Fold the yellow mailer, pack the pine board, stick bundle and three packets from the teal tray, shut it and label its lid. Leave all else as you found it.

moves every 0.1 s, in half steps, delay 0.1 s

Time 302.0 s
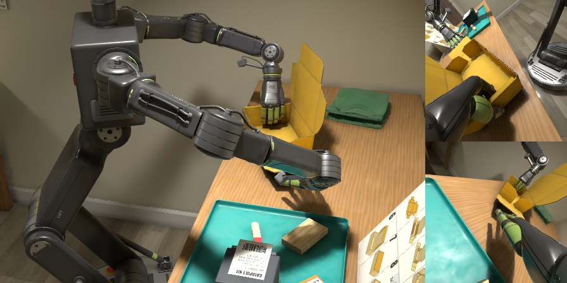C530 R555720540499600506486494599028t556604574i526640601m504654601r482645597l460623585e501638493 L542717656499599515505485599003t518466624i520447624m504449623r488447620l473448609e482652704

Rm500501500 L495514496506502502500
hold
Rm500499500
Rm501498502
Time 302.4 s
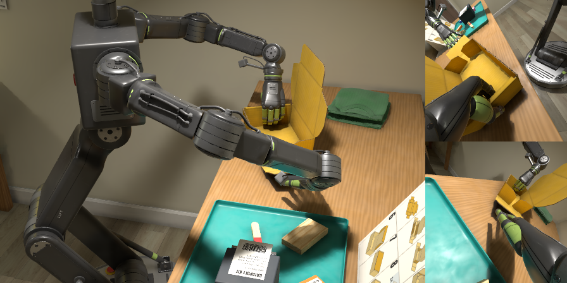C530 R555720540499600506486494599028t556604574i526640601m504653603r482645597l460623585e501638493 L542717656498598518506483598003t518466624i520446624m504449623r488447620l473448609e483652703

R499496502m501499500
R499492504503500500500m501502498
R498488509504500501500m500502497
R495484512507500501500m500503496
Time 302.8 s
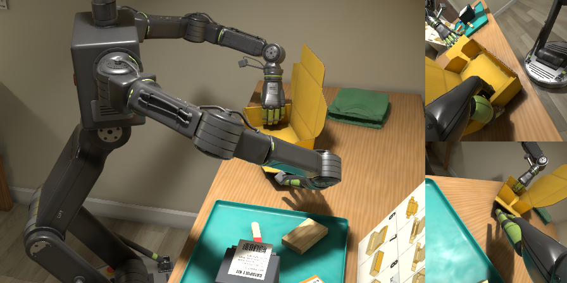C530 R555719541499600508486492599028t556604574i526640601m504653603r482645597l460623585e501638492 L542717656498598518506483598003t518466624i520446624m504449623r488447620l473448609e483652703

R494480516510500501500
R494480516510500501500
R497480516510498501500m501501499
R498484514509498502500m501500500
